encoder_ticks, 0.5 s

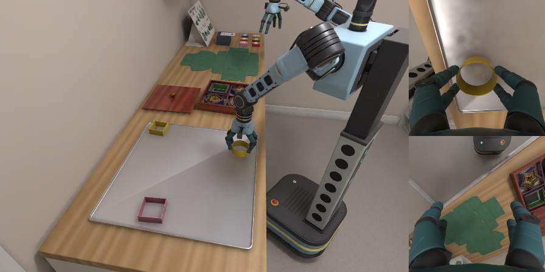R joints 96 30 -68 73 -92 115 134, 540 -179 1161, 0 0 -100, 0 100 0, 112, tips 19 -66 131, 19 66 131, -19 66 131, -19 -66 131. L joints 32 131 -78 133 -86 40 34, 195 478 904, 0 0 -100, 87 49 0, 59, tips 18 37 131, 19 -38 131, -19 -38 131, -19 37 131. Torso joints 730. Base. Camera -263 1132 1589, 56 -55 -63, -70 -71 0
3140,2387,1271,2876,997,3357,3567,112,19,-66,131,19,66,131,-19,66,131,-19,-66,131,2407,3536,1161,3559,1074,2506,2433,59,18,37,131,19,-38,131,-19,-38,131,-19,37,131,730,0,0,2048

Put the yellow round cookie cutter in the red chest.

3140,2387,1270,2875,997,3357,3567,112,19,-66,131,19,66,131,-19,66,131,-19,-66,131,2434,3596,1218,3594,1148,2566,2403,44,18,34,131,19,-35,131,-19,-35,131,-19,35,131,730,0,0,2048
